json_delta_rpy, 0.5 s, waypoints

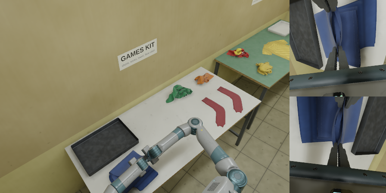R 658 -70 160, 46 0 -89, 89 -1 46, 4. L 657 57 160, 46 0 -89, -89 0 -46, 7. Base. Camera -6 450 1625, 54 -47 -70, -69 -72 -6

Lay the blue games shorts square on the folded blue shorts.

{"right": {"position": {"x": -36.8, "y": 0.3, "z": -53.0}, "rotation": {"roll": 0.1, "pitch": -7.9, "yaw": 0.0}, "grip": 0.04}, "left": {"position": {"x": -36.1, "y": 0.8, "z": -51.6}, "rotation": {"roll": 0.0, "pitch": -7.9, "yaw": 0.1}}, "base": {"forward": -0.1, "left": 0.0, "turn_left": 0.0}}
